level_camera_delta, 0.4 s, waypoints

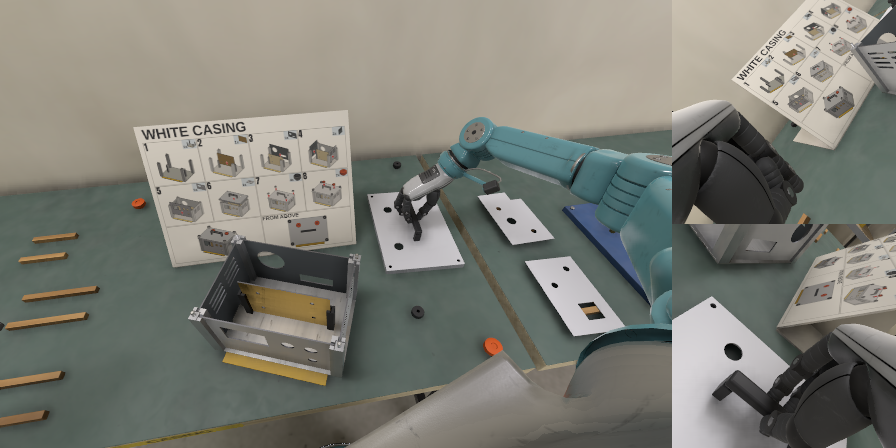R 185 523 487, 0 100 0, -100 0 -9, 7, tips 14 34 124, 21 56 125, 1 57 125. L -464 391 162, 11 95 29, -32 31 -89, 0, tips 21 -44 80, 18 -47 124, 6 -43 74. Base. Head -26 48. Camera 1422, 0 75 66, 100 0 0

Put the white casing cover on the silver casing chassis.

R492346499500542500493t507542477i498471484m503486493 L500500500t500500500i499499501m500500500 B500500500 E500500
